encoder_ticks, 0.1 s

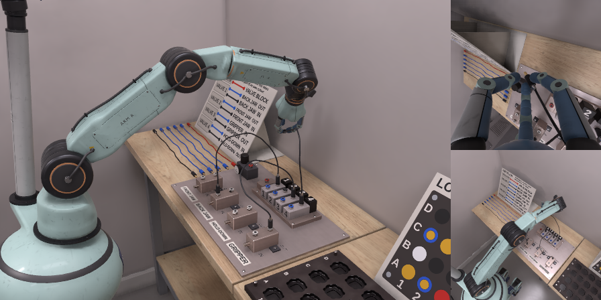R joints 16 41 56 37 72 88, 659 -44 183, 23 49 -84, -35 -76 -54, 16, tips 0 -19 147, 14 8 149, -11 6 151. Torso joints 255. Camera -279 -1015 755, 53 73 -44, 81 -59 -2
2225,2520,2683,2467,2867,3051,16,0,-19,147,14,8,149,-11,6,151,255

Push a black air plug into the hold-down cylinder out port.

2228,2519,2626,2408,2940,3050,1,0,-20,147,10,7,148,-6,6,150,255
